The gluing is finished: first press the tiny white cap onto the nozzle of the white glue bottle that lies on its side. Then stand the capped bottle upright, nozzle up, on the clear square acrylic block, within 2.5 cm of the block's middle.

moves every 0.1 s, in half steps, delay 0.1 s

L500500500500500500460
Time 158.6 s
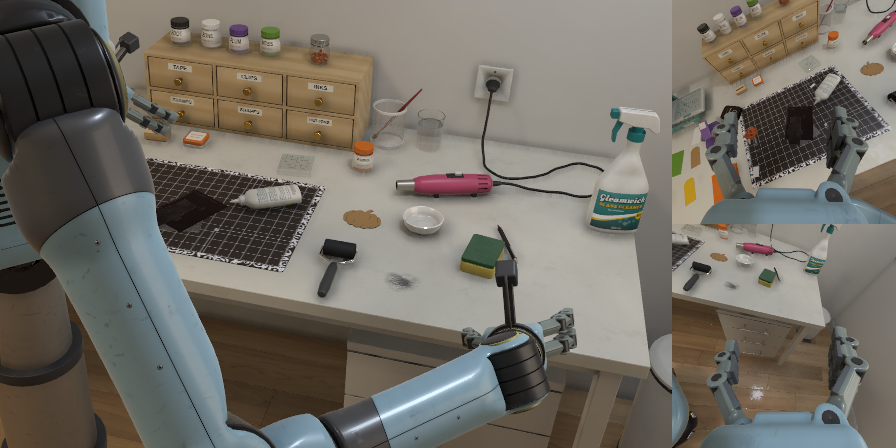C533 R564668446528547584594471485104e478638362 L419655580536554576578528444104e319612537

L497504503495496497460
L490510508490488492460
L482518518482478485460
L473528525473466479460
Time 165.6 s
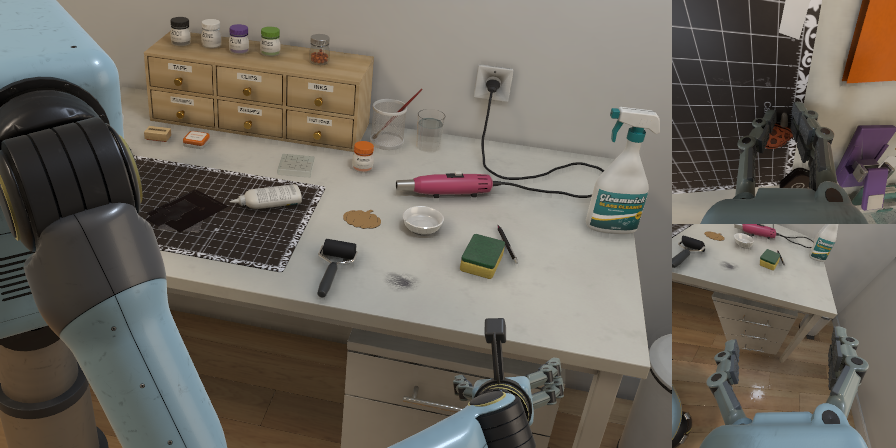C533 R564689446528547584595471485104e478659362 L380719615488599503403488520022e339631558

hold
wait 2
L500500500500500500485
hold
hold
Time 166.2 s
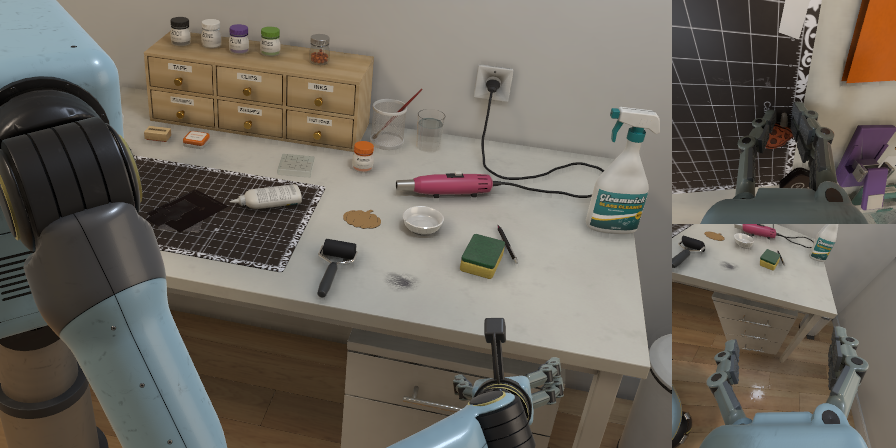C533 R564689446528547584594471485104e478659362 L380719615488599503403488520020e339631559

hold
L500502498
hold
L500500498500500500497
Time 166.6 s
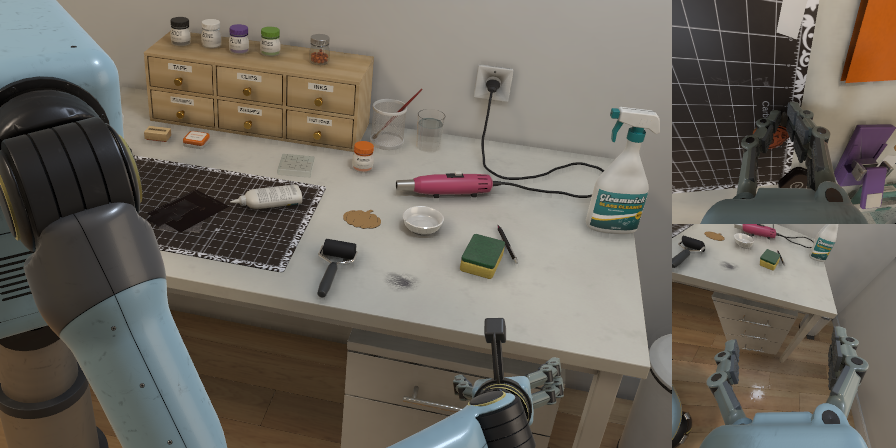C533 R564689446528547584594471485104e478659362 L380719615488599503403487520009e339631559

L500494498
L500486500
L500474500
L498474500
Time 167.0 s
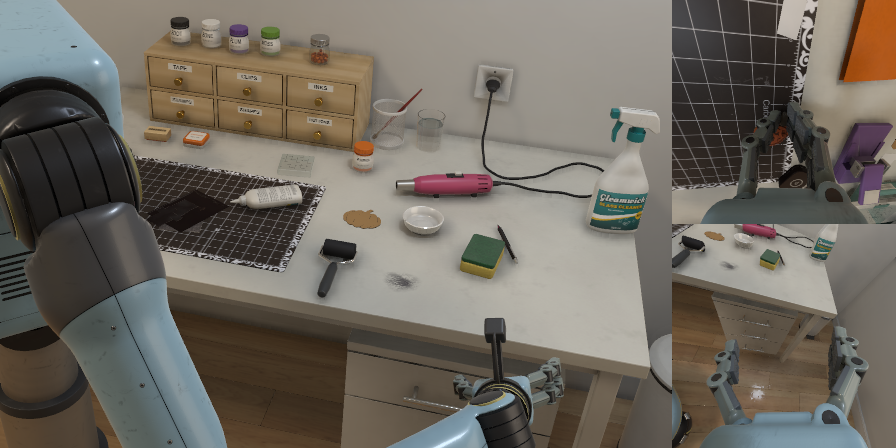C533 R564689446528547584594471485104e478659362 L380717615488599503403487519009e338629559

L500484500
hold
L500500500
hold
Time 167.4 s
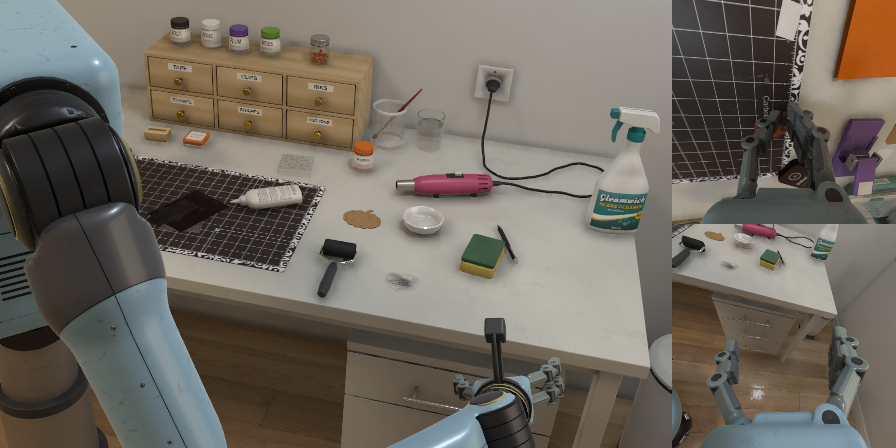C533 R564689446528547584594471485104e478659362 L380714615488599503403487520009e336625561

L508498498500504500500
L529496493498510500500
L557494487496520499500
L586494481495536497500
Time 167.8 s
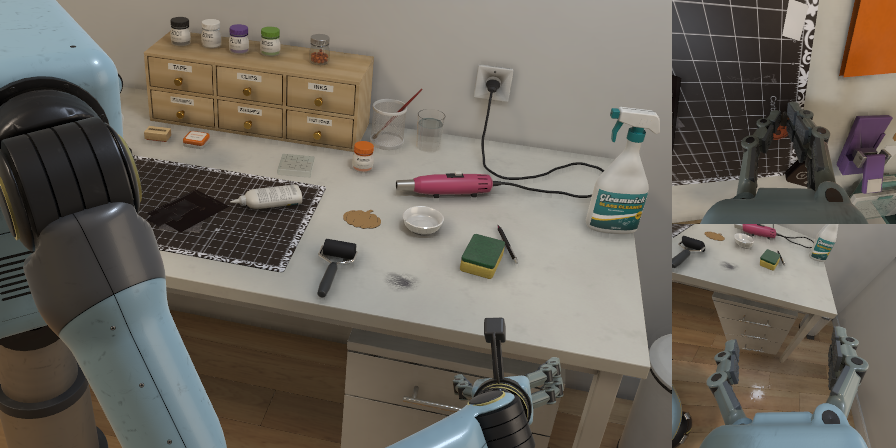C533 R564689446528547584594471485104e478659362 L384714614488599502404488525009e338627560

L603492477493550497500
L611490475491556498500
L615490474491560496500
L615490472491562496500
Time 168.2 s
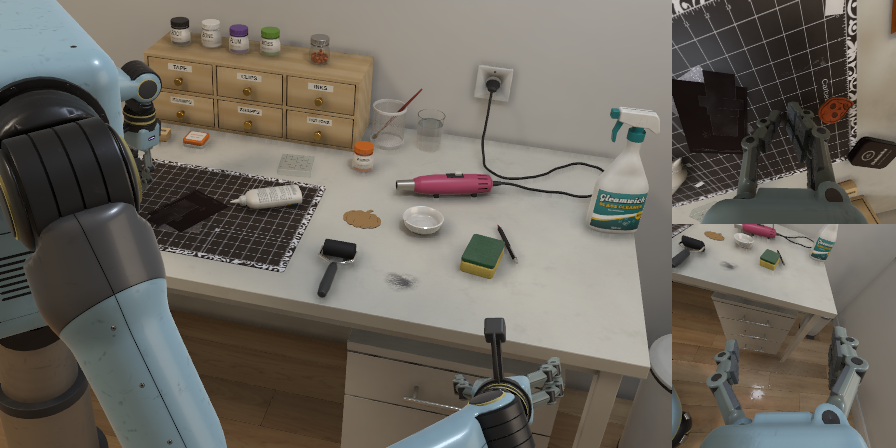C533 R564689446528547584594471485104e478659362 L406712609490600500420492559009e350642557

L611492473491560498500
L611496475493556497500
L604500481495548497500
L584508489495534497500
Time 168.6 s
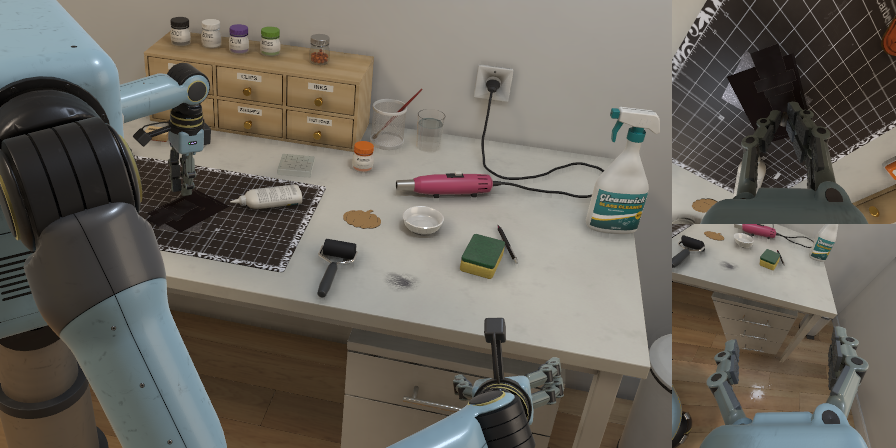C533 R564689446528547584594471485104e478659362 L430711604492600498452498588009e373653552

L561514497498520498500
L543520501
L527516502
L511508502
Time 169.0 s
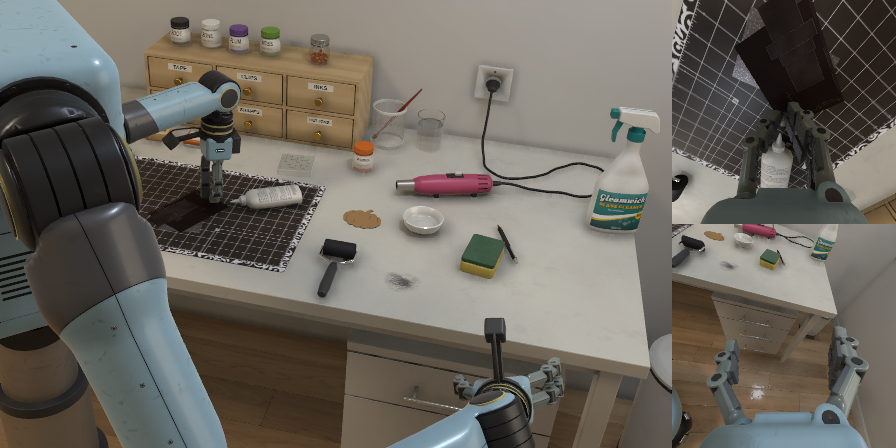C533 R564689446528547584594471485104e478659362 L443714603492600497464500593009e389655550

hold
hold
hold
L506504501
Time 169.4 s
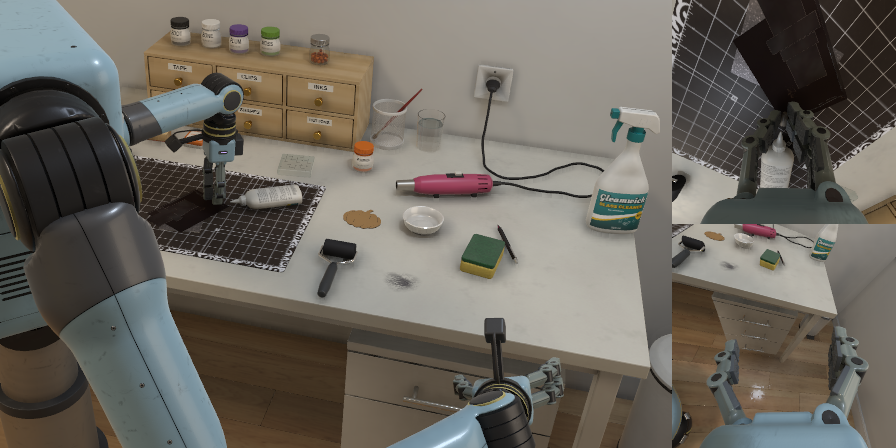C533 R564689446528547584594471485104e478659362 L443715604492600497463500593009e391656549

L513508503
L517506502
L515502505
L517500504
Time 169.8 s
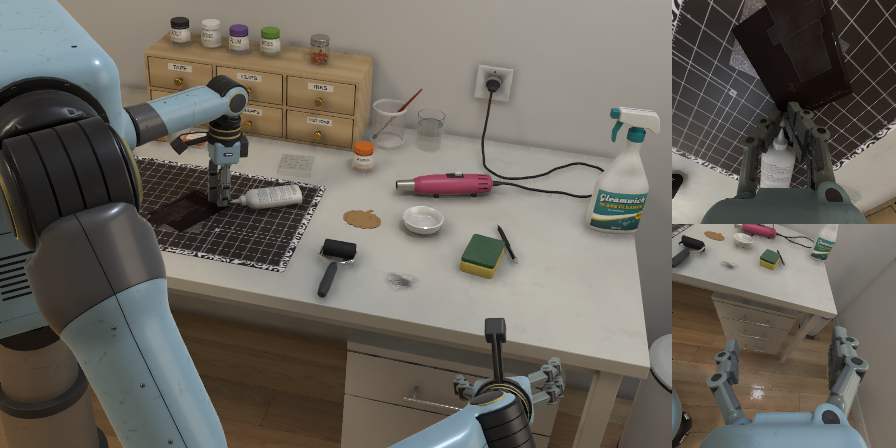C533 R564689446528547584594471485104e478659362 L446716604492600497463500593009e394655549

L517500504
L515500505502502500500
L513498505
hold
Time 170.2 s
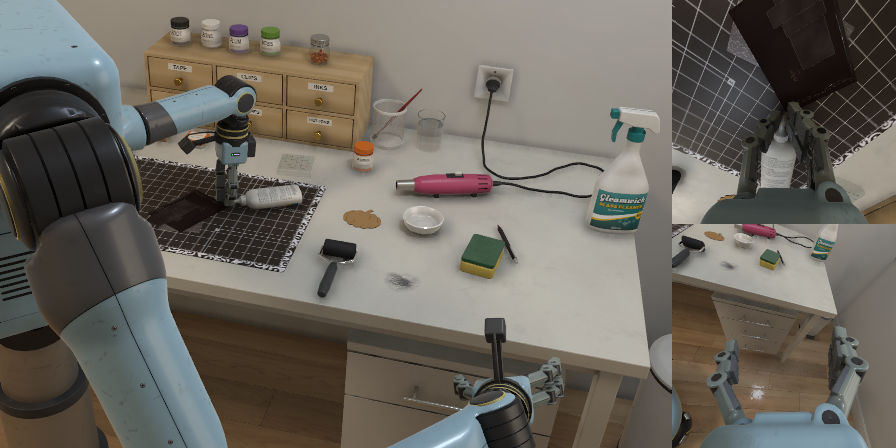C533 R564689446528547584594471485104e478659362 L449717605492600497464500593009e399654549

hold
hold
L500500500500500500536
hold
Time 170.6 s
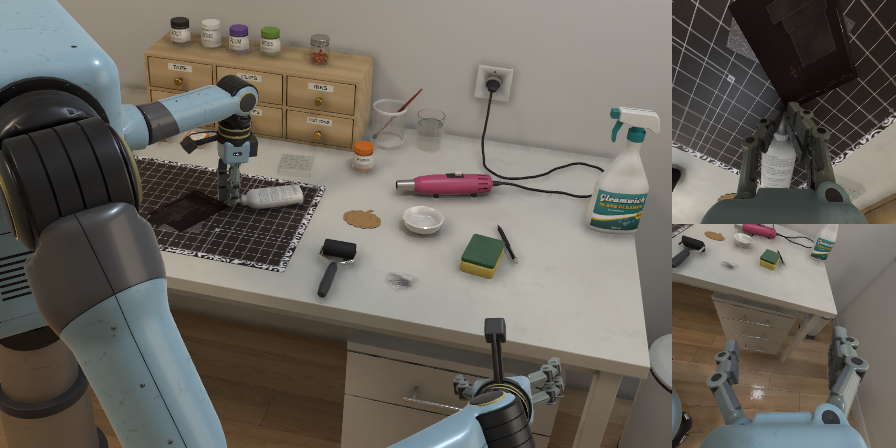C533 R564689446528547584595471485104e478659362 L450716606492600498464499593009e400654550

hold
hold
hold
hold
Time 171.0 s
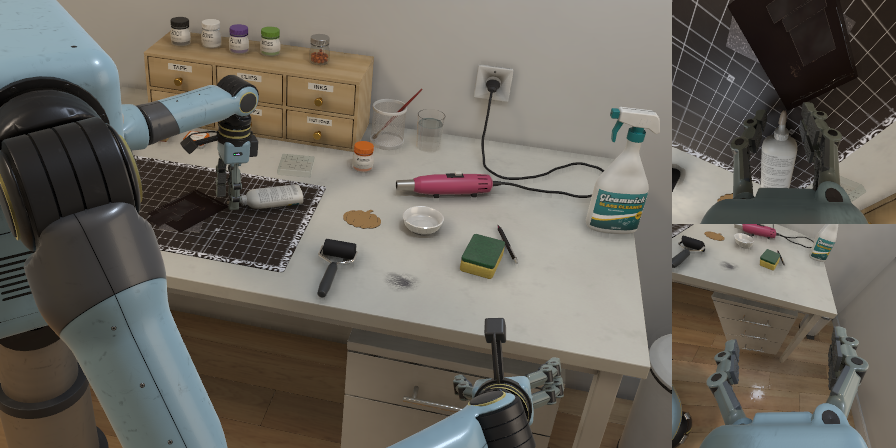C533 R564689446528547584595471485104e478659362 L450716606492600498464499593045e400653550

L506496501501500496540
L517490504503500487540
L526488508507502476540
L534492513509502469534
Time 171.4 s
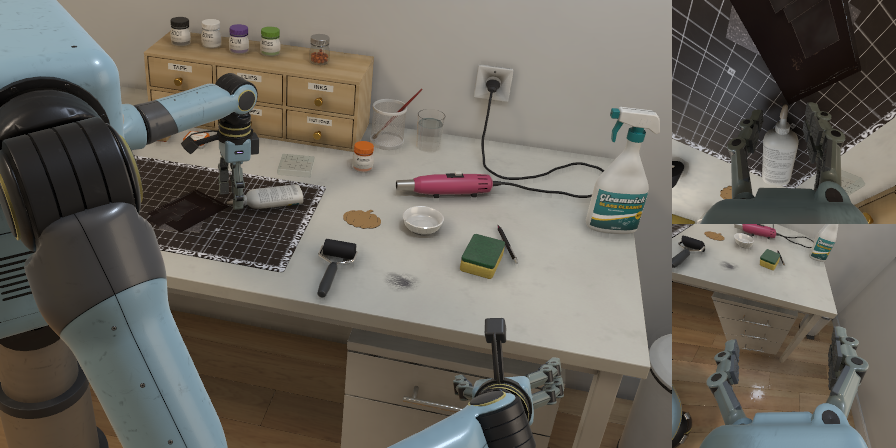C533 R564689446527547584595471485104e478659362 L453715606499600500464500593060e399654550

L536498513511502467500
L535502511511504467500
L533504509511504465500
L533504509513502464500
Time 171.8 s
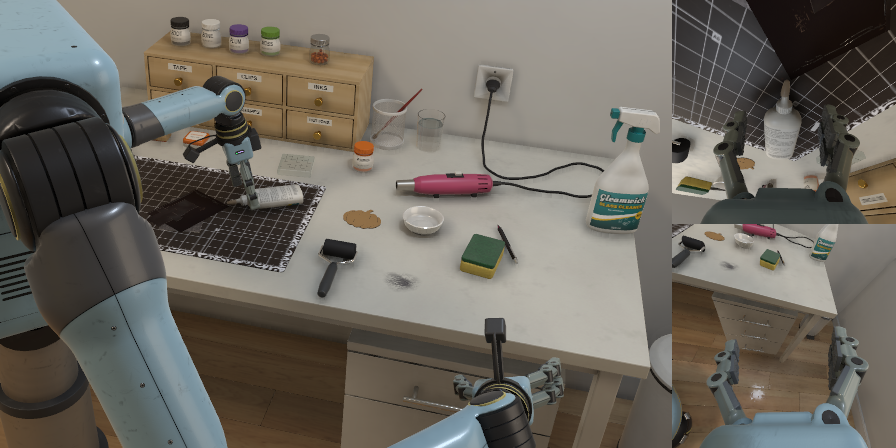C533 R564689446527547584595471485104e478659362 L461715609522597507467501594088e392656549

L535506511513502464500
L537506510511504465500
L533506511509504469500
L531504509509502475500
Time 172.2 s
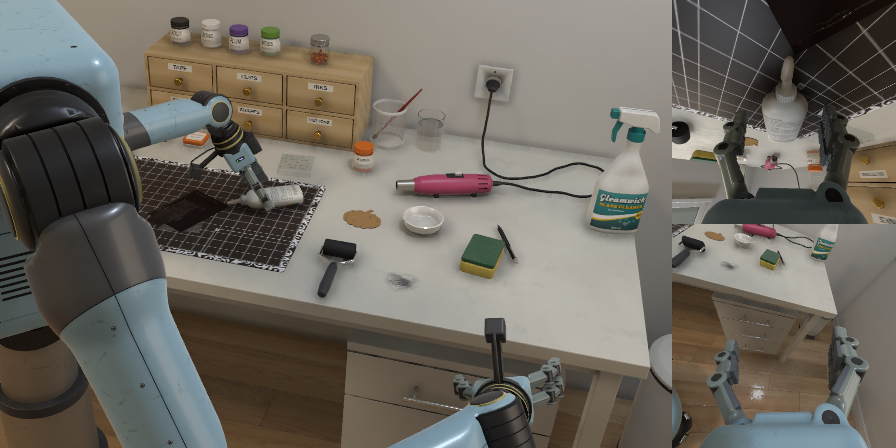C533 R564689446527547584595471485104e478659362 L469716611546588514470501595088e386658547

L522504505506500482500
hold
hold
hold
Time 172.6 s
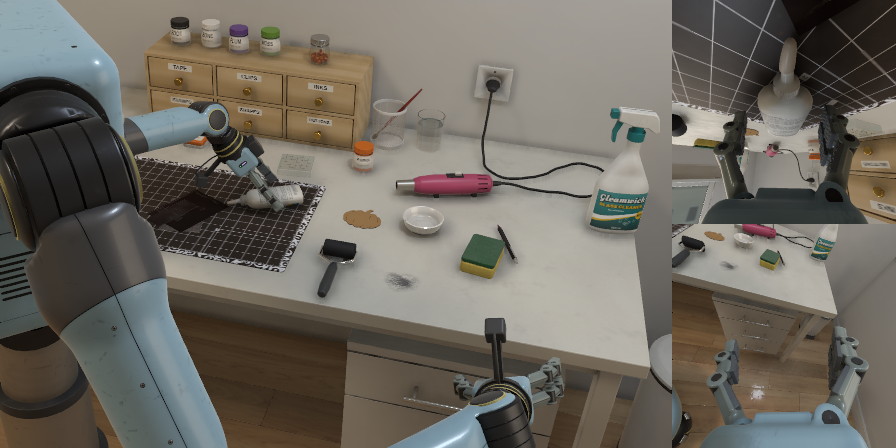C533 R564689446527547584595471485104e478659362 L472717612555582516471501596088e386658546

R494492512501496494460 L500500500500500500460
R487484525501492485460 L500500500500500500460
R481474541501488477460 L500500500500500500460
R475468553503484469460 L498500500500500500467
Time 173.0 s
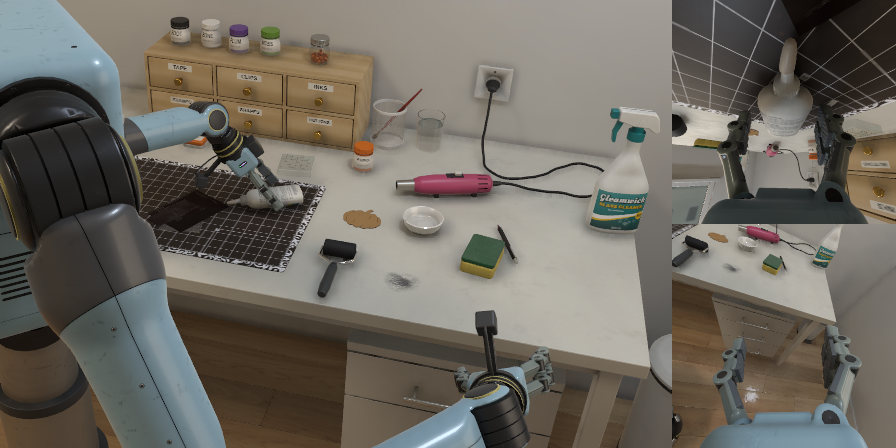C533 R563687450527545585593464489085e477660363 L472717612555582516470500596074e386658546

R472464559503480460460
R473462561504476454460
R472462559506476454460
R471466556508476453465 L500496500500500500492
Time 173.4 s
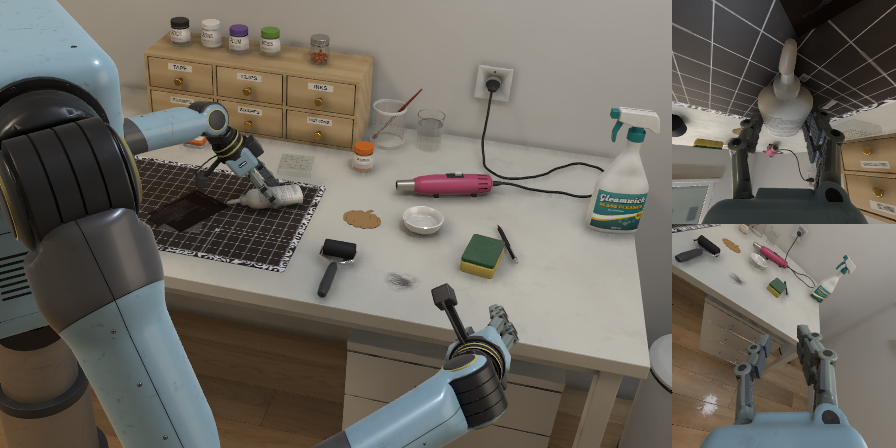C533 R557679463525534591578437502028e474664370 L472717612555582516471501596053e386658546

R473468551508474453500 L500480500
R474468551508474453500 L502458498498498498500
R476470548508476453500 L506440488485484499500
R476472546508476453500 L510430479471472498500
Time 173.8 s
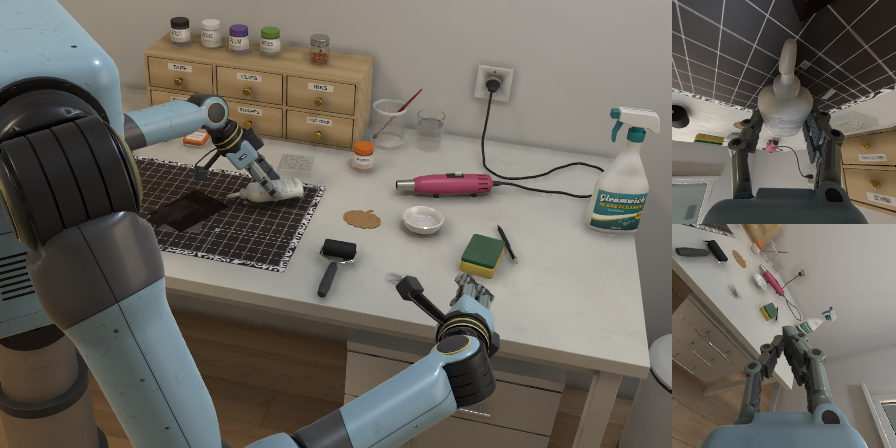C533 R551673475517521596550414510000e473667379 L472712612555582516468502595053e384658547

R477472544510476453500 L515434466460464497500
R477472544510476453500 L522446454456460496500
R477472542510476453500 L527462447456458497500
R477472542512476452500 L527474445456460497500
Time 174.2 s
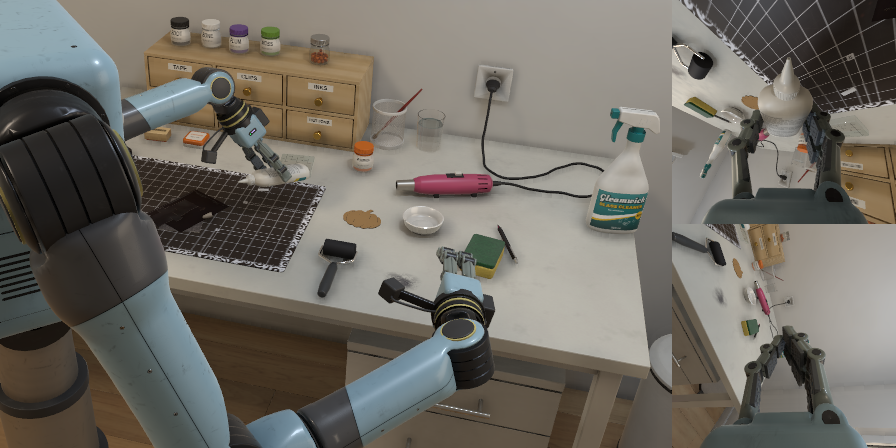C533 R546667485505510599515401509000e474668388 L476699604553584508444528578053e384657548

R479474542514476452500 L526482443454460496500
R479474542514478454500 L527484445454458496500
R476474540514478454500 L527484445456458497500
R476476540514478454500 L525486445456458497500
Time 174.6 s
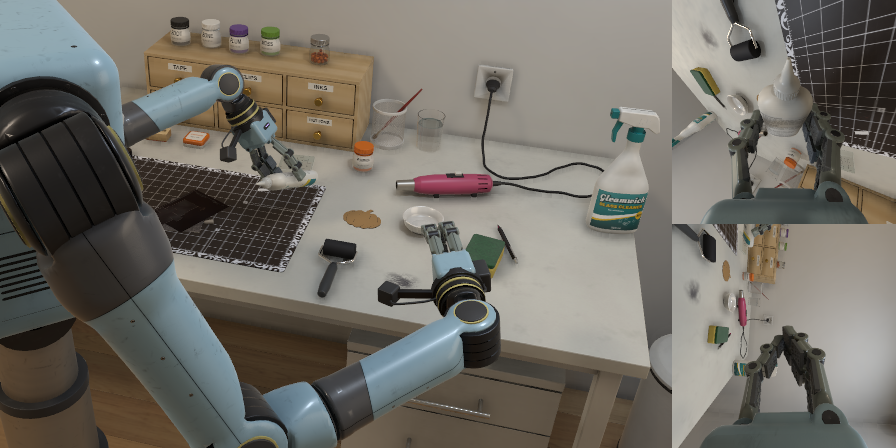C533 R541661495489500599479402498000e477667398 L482696592555584497425550543053e387658546

R476476540514478454500 L525488447456460496500
R476474540516480453500 L524486450456460496500
R477474542516480453500 L524486450456458497500
R477474542516480453500 L524486450456458497500
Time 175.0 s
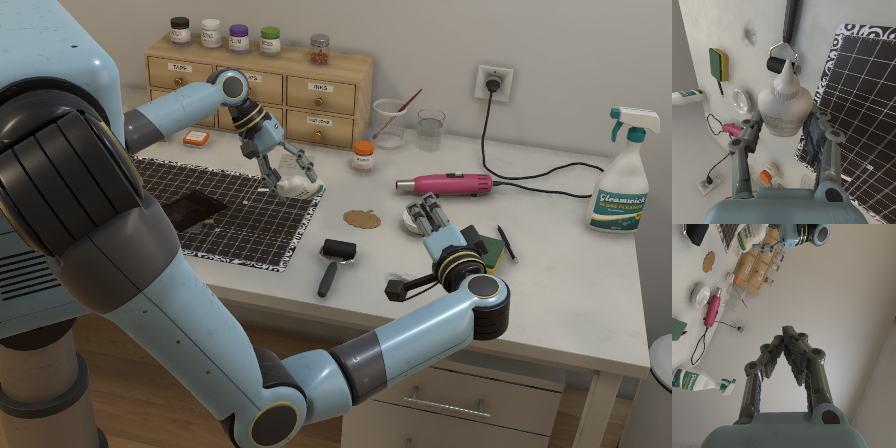C533 R536656504472495596448417481000e482663408 L487693580559580488420560500053e389661542

R477474542518480453500 L524486452456460496500
R475474545521480454500 L524484452456460496500
R475474545521480454500 L524486450456460497500
R474474547521480454500 L526484449458458497500
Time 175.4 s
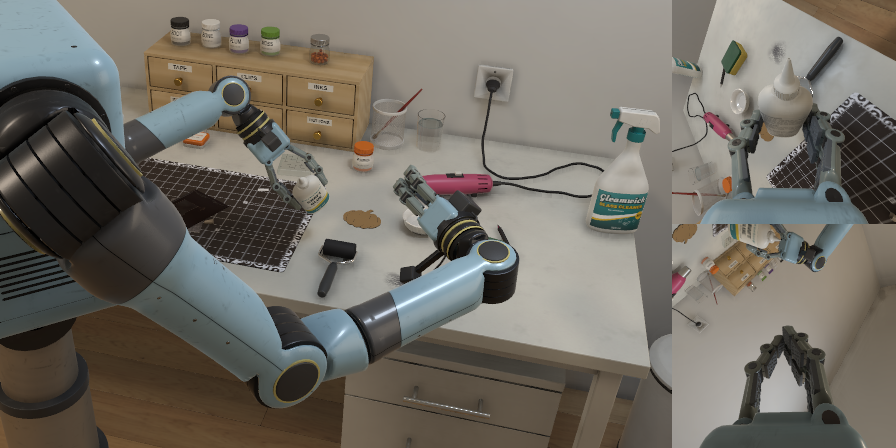C533 R531651513456494589428443460000e487657420 L493690570566573483428554457053e390664537

R468478550521480454500 L526484449458458497500
R465480553523480456500 L525486447456460497500
R460486558523482456500 L527484445456460496500
R454494561523484458500 L528484442458458495500
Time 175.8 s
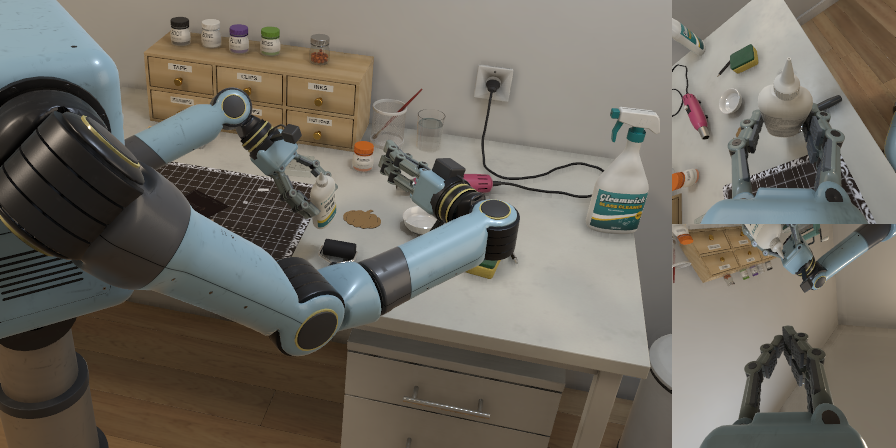C533 R524646525441496581422478442000e492648432 L499688558573566482448536422053e391667528

R453502558518488469500 L527484445460462497500
R456506551508492482500 L526484449465468498500
R463508543 L521486456473474498500
R469508536502500498500 L518488461479480499500
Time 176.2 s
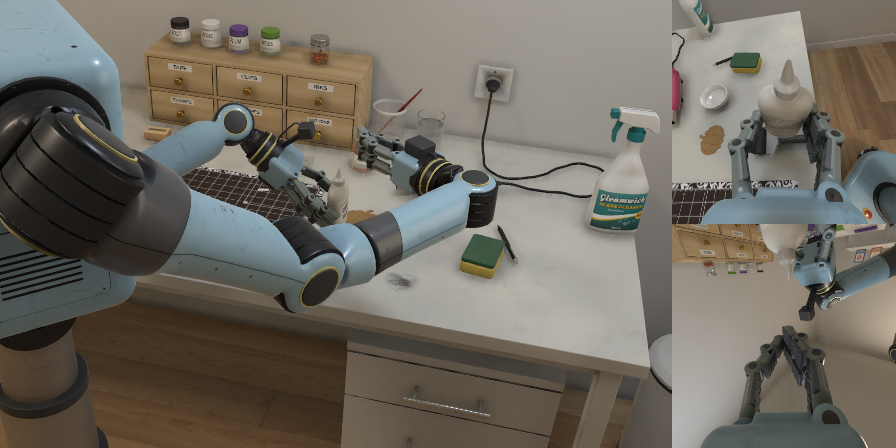C533 R515647536434500575425499434000e491641443 L504685548578560485471515406053e393671516

R477508526 L515490466481484498500
R482506518 L512490473485488499500
R490502510 L507494484492492500500
hold
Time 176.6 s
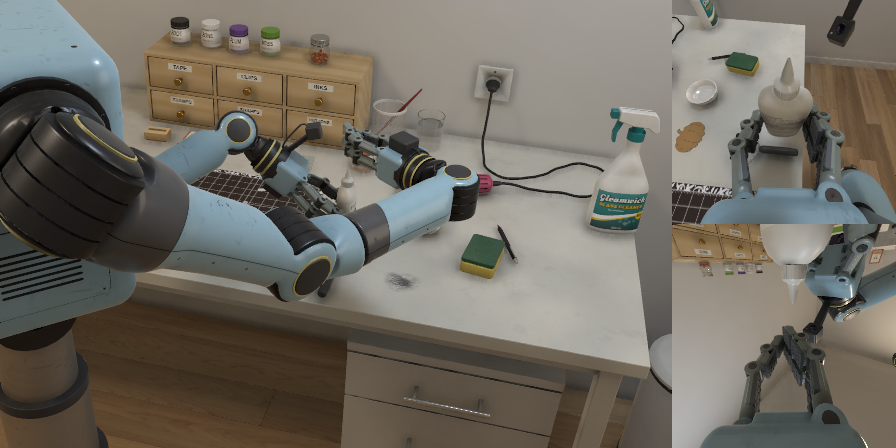C533 R509648542434500575425500434000e489640446 L508683540581557487484501401053e396672507

hold
hold
R507498484498504498500 L492502518
R517496467495508497500 L484506540
R530492444490516494500 L474512565500496500500
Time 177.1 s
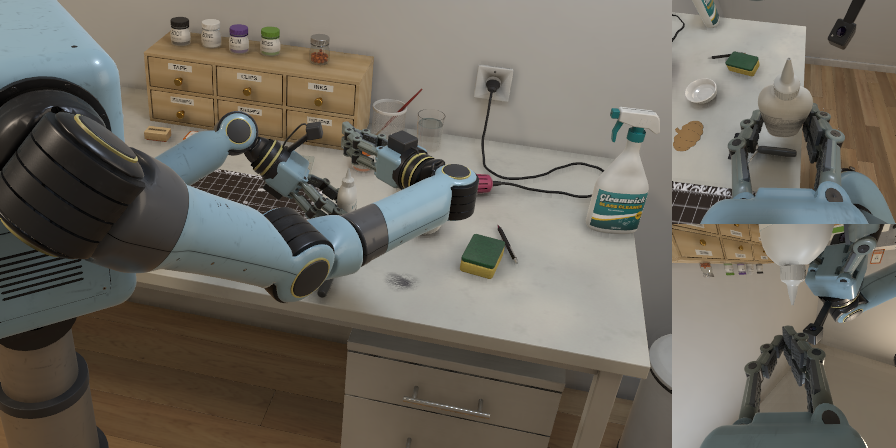C533 R510648542435501576424500435000e488641446 L508683541581557488485500401053e396672507

R541490425488522492500 L464514588502490500500
R545490416486526493500 L459516601502488500500
R543488419486526493540 L457518608500486500500
R533492437490518494540 L457518610500484500500
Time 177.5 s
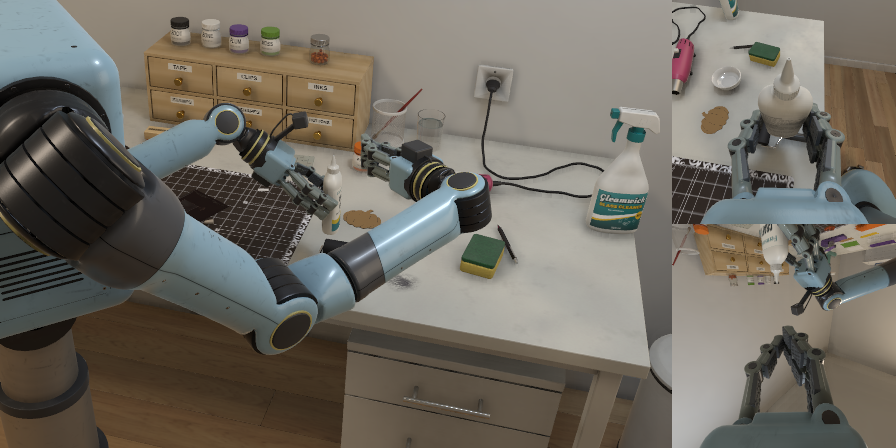C533 R518647527448512584415499447000e483653434 L501686559582557492490500400053e387669523

R521494458495510497540 L457518610502484500500
R512496479498504498540 L457520610502484500500
R505498493500500500540 L457522610502486500500
R500500500502500500529 L460530603500486500500
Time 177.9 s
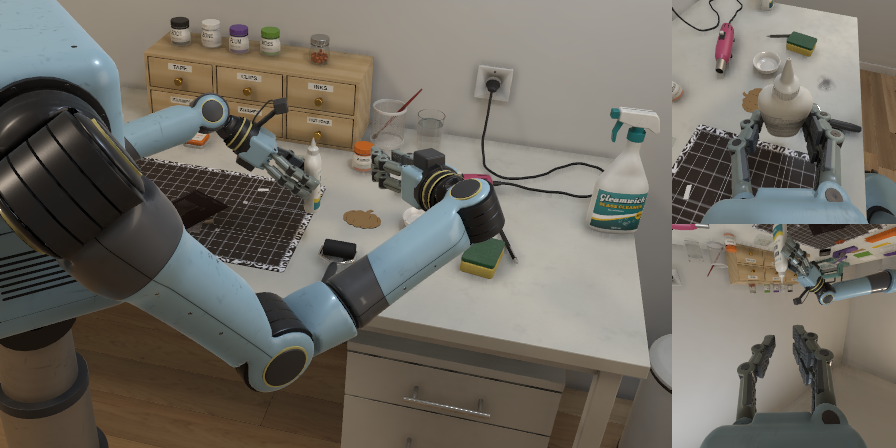C533 R523645517457518588410499456031e483657426 L491690584582557501501500400053e378664538

L463538590500488502500
R500498500500500500500 L472542568502492502500
L481542545502494502500
L490540527
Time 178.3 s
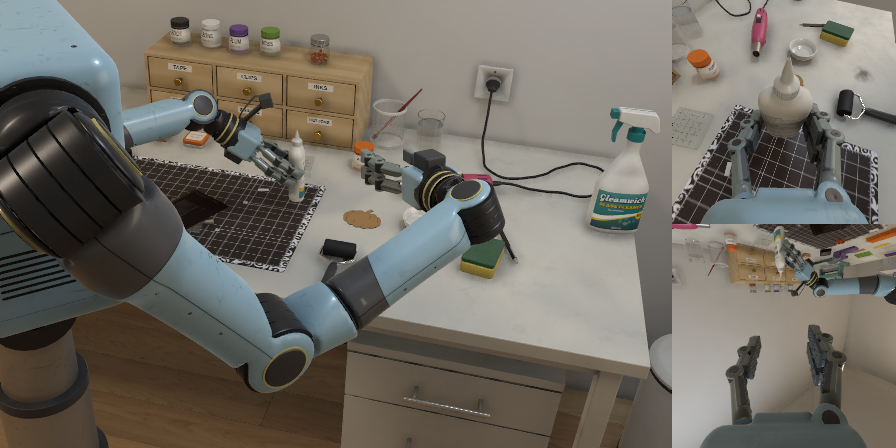C533 R524645517457518588410500456060e483657426 L483697603582557507509500400053e377659546

L493534514
L495520507
hold
hold
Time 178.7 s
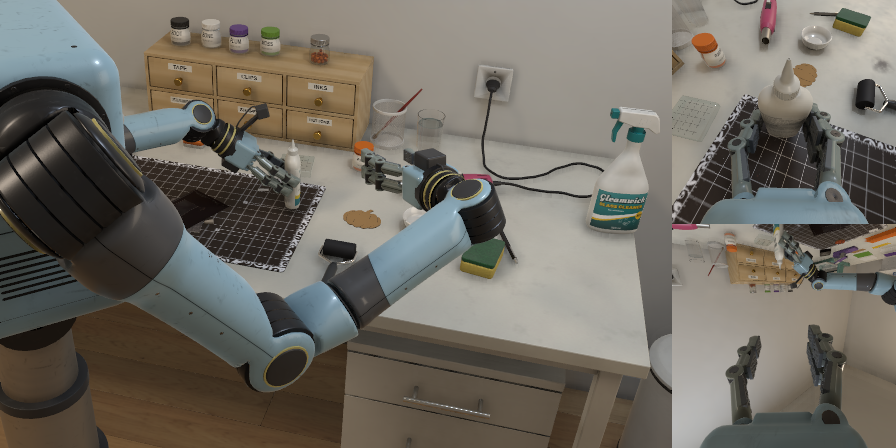C533 R524645517457518588410500456060e483657426 L482704608582557509511501401053e380658546

hold
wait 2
L500502498
L499504496
L499506496498500498500
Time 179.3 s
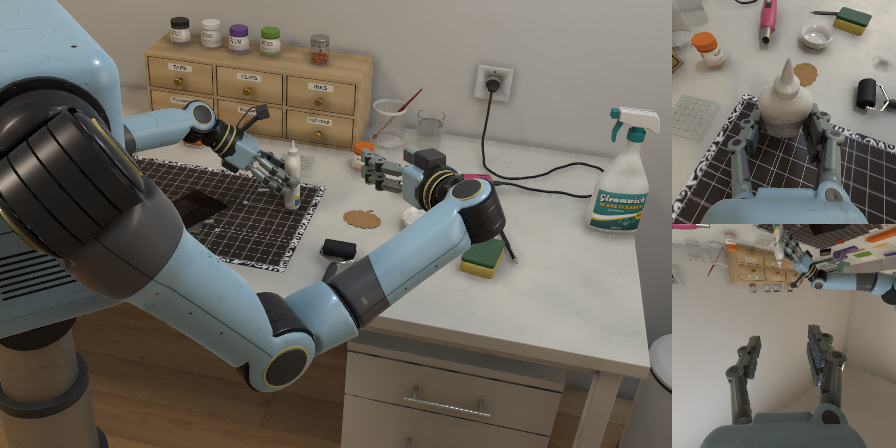C533 R524645517457518588410500456060e483657426 L482705608581557509511501401053e380658546

L499506496
L500506498
L500504500
L500504500
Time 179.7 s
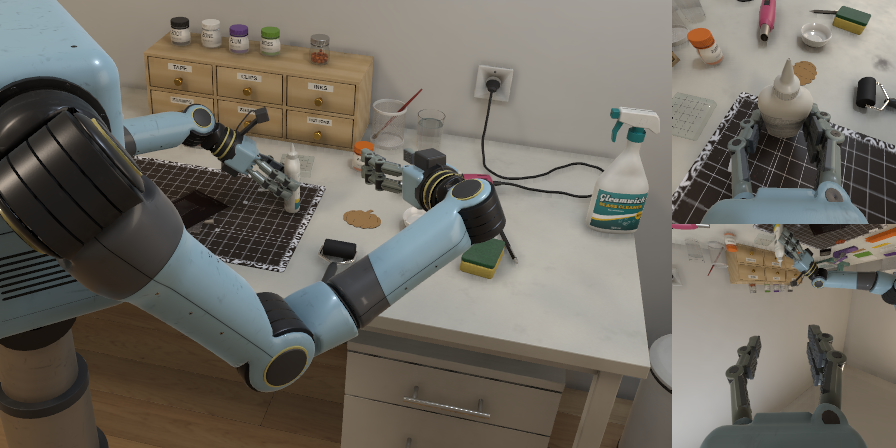C533 R524645517457518588410500456060e483657426 L481707608582557509511500401053e380659546

L500504498
L500506498
L498506500
L500498500
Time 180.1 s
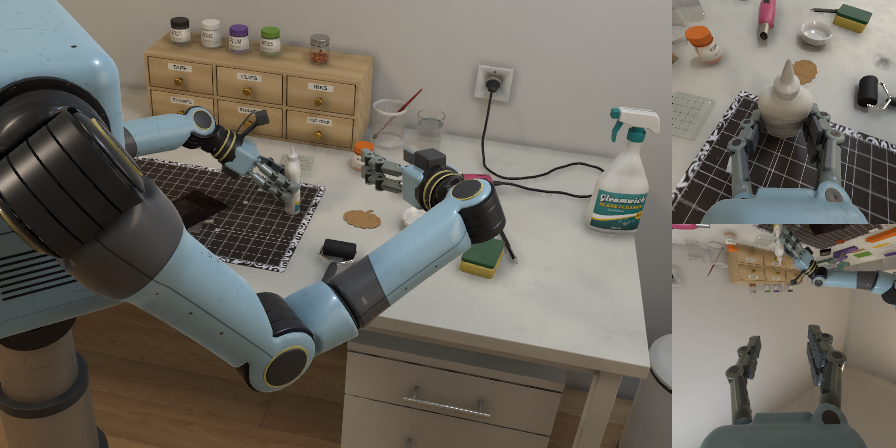C533 R524645517457518588410500456060e483657426 L482707607582557509511500401053e381659546

hold
hold
L498498498
hold
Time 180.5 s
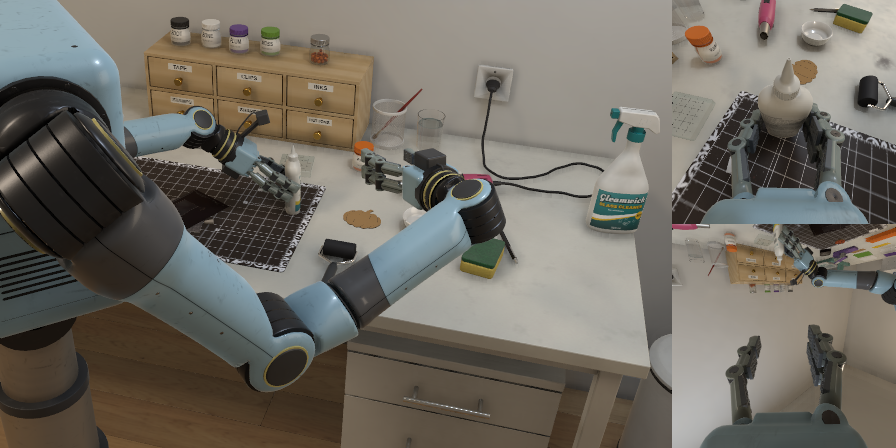C533 R524645517457518588410500456060e483657426 L482707608582557509511500401053e381659546

hold
L500498500500500500532
hold
hold
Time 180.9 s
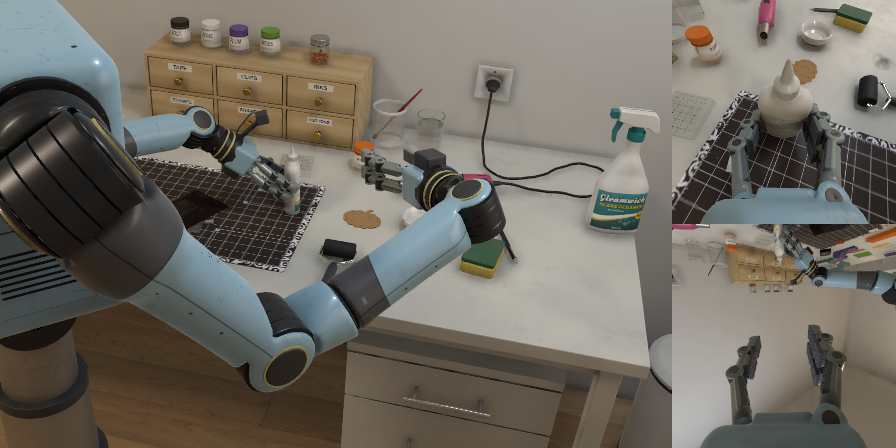C533 R524645517457518588410500456060e483657426 L482707607582557509511500401053e381659546

hold
hold
hold
L494498499
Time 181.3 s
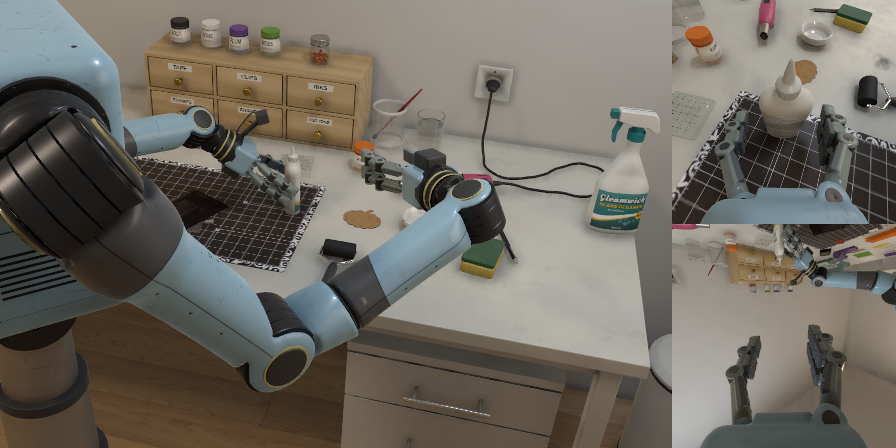C533 R524645517457518588410500456060e483657426 L482707607582557509511500401085e381659546

L477492499
L456484496502500502500
L435478494507506503500
L426476492515516505500
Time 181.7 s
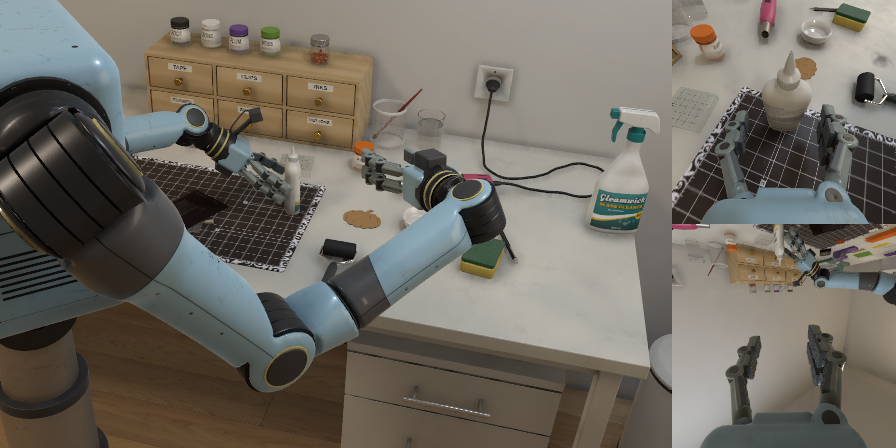C533 R524645517457518588410500456060e484657426 L477706607581558509511500401085e375658546

L440482489531534511500
L459490489545548519500
L469494489549554520500
L471496488549558520500
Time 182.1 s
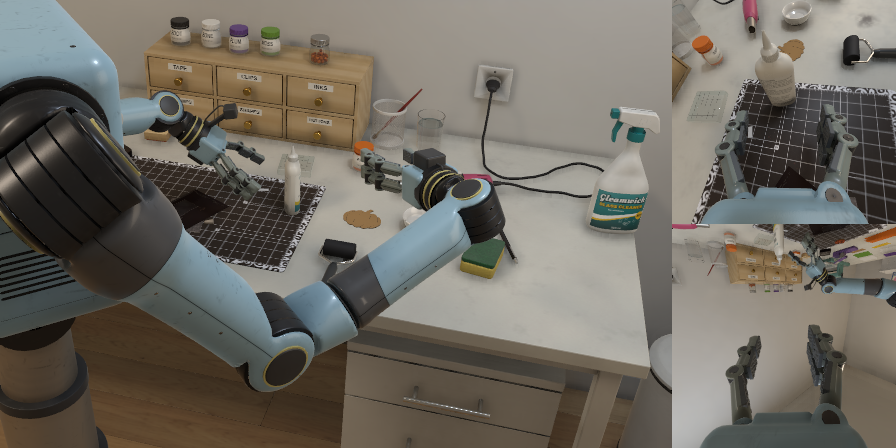C533 R523645517457518588410500456060e484657426 L465702605578562505493517402085e361654549

L473498488549560520500
L475498489548560520460
L477500487545560519460
L477500487545560519460
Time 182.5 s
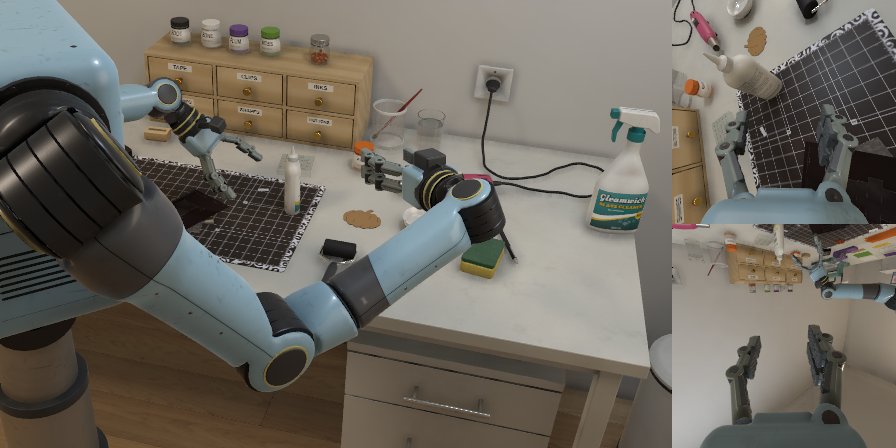C533 R524645517457518588410500456060e483657426 L459702603569573499450546427085e359651552

L477502487543560519460
L478502484541562519463
L480504484539564520500
L480504484537564520500
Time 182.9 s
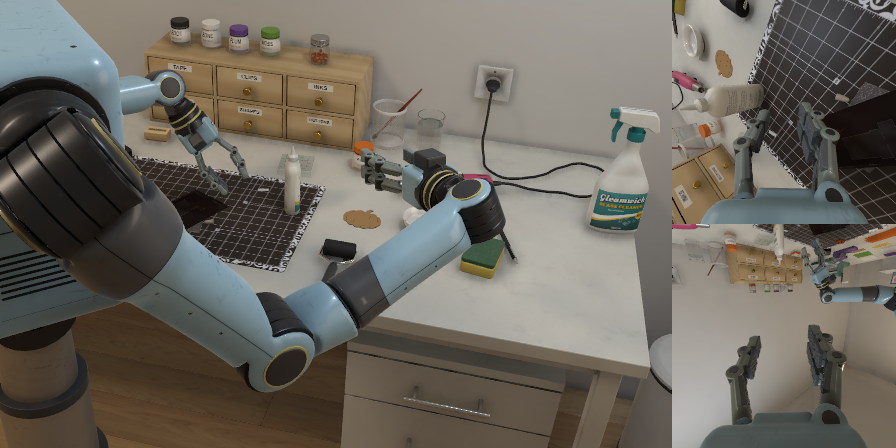C533 R524645517457518588410500456060e483657426 L453702599554584496417552482031e359650553

L480504484535566521500
L478506484533566521500
L478506482531566522500
L478508482530568524500
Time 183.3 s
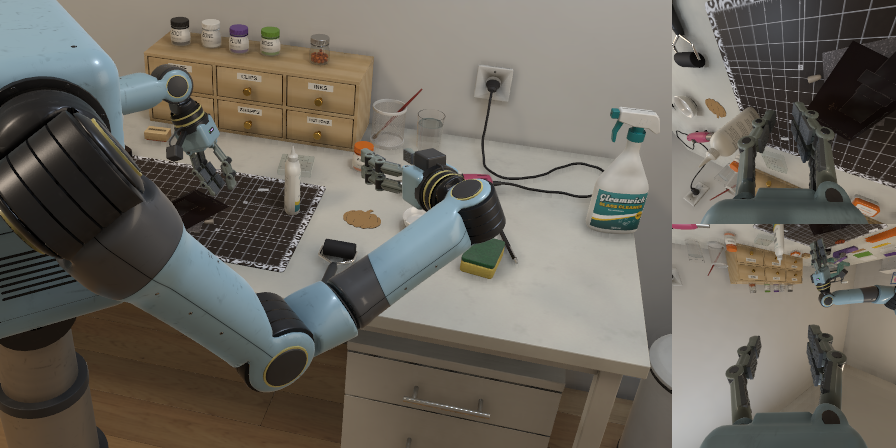C533 R524645517457518588410500456060e483657426 L449703596540592497413539531022e361652552

L480512484528568524500
L480516484526568525500
L480520486523570528500
L483524487521568528500
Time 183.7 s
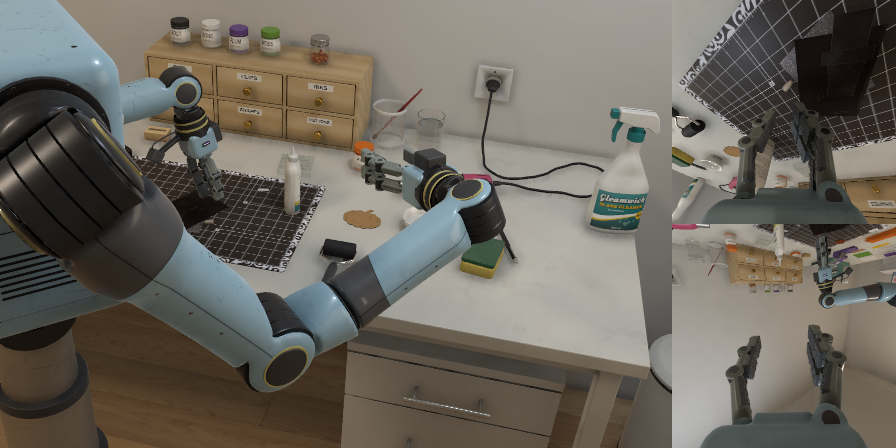C533 R524645517457518588410500456060e483657426 L444706592520598503442509581022e365656548

L485528489517564529500
L488532492514556526500
L495532495508538519500
L497530497504518509500
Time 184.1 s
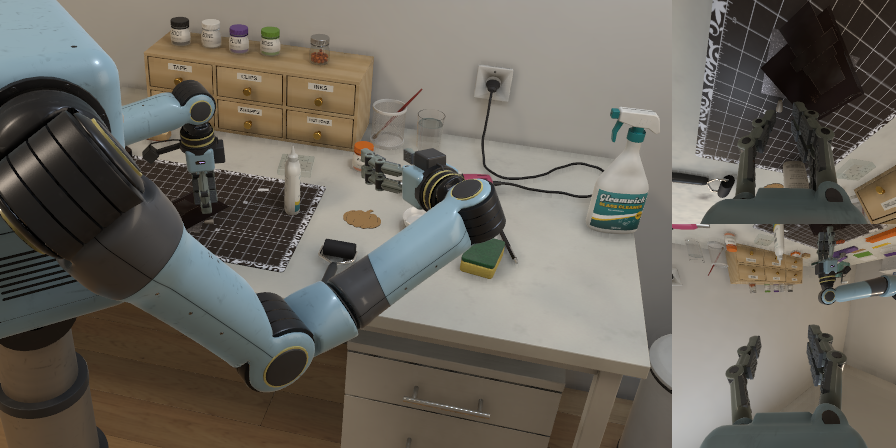C533 R524645517457518588410500456060e483657426 L441711591504599509481492598022e372661541

L500518498503506503500
hold
L500498500
L500498500500500500500
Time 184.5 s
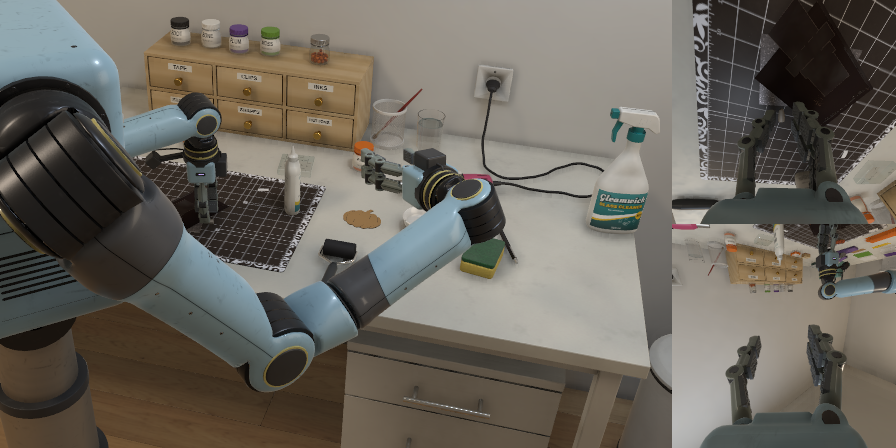C533 R524645517457518588410500456060e483657426 L440716590499599512495488599022e375663538

hold
hold
L500502498500498500500
L500504498
L500504498500498500500
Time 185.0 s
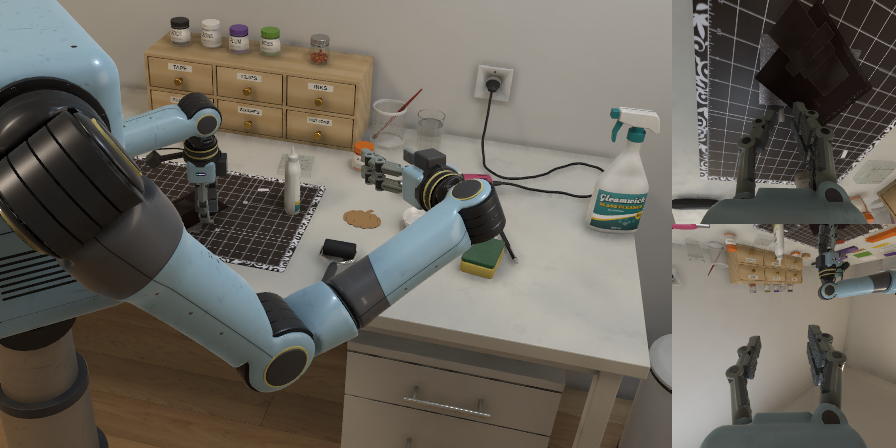C533 R524645517457518588410500456060e483657426 L440716590499599512495488599022e375663538

L499504496500498498500
L499506496
L500508500
L500508500
